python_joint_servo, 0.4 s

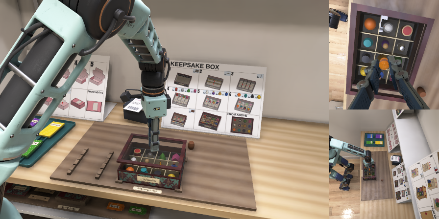R joints 47 36 45 103 -30 54 -115, 504 -111 126, 0 0 -100, 81 59 0, 19. Torso joints 355. Base. Camera -121 -385 626, 82 31 -48, 36 -93 2
arm.servo_j([0.816, 0.621, 0.777, 1.800, -0.531, 0.937, -2.008])
arm.gripper.move(0.019)
torso.move(0.355)
base.move(0.000, 0.000, 0.000)

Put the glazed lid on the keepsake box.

arm.servo_j([0.812, 0.628, 0.773, 1.797, -0.533, 0.941, -2.006])
arm.gripper.move(0.010)
